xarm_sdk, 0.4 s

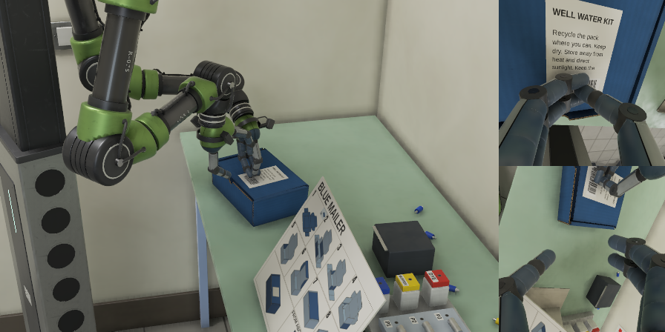R 321 -137 217, 54 14 -83, 81 19 55, 60, tips 0 -39 146, 12 38 147, -12 38 146. L 444 -24 97, 1 -30 -95, -9 -95 30, 0, tips 0 0 142, 12 -1 144, -12 -1 144. Base. Camera -459 -1439 1043, 47 74 -48, 85 -53 0
right.set_servo_cartesian([321.1, -137.0, 217.1, 146.5, -0.4, 103.5])
right.set_gripper_position(403)
right.move_thumb(0.0, -39.3, 145.5)
right.move_index(11.5, 37.6, 146.6)
right.move_middle(-11.5, 37.6, 146.5)
left.set_servo_cartesian([443.6, -24.0, 96.6, 162.8, -2.1, -4.7])
left.set_gripper_position(0)
left.move_thumb(0.0, 0.1, 141.8)
left.move_index(11.5, -0.6, 144.3)
left.move_middle(-11.5, -1.0, 144.2)
base.move(0.0, 0.0, 0.0)

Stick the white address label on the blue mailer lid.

right.set_servo_cartesian([321.9, -137.4, 217.7, 146.3, -0.9, 106.2])
right.set_gripper_position(407)
right.move_thumb(0.0, -39.6, 145.5)
right.move_index(11.5, 38.0, 146.6)
right.move_middle(-11.5, 38.0, 146.5)
left.set_servo_cartesian([432.6, -22.9, 83.0, 163.3, -2.1, -4.7])
left.set_gripper_position(1)
left.move_thumb(0.0, -17.8, 130.7)
left.move_index(11.5, 14.8, 135.3)
left.move_middle(-11.5, 13.9, 135.9)
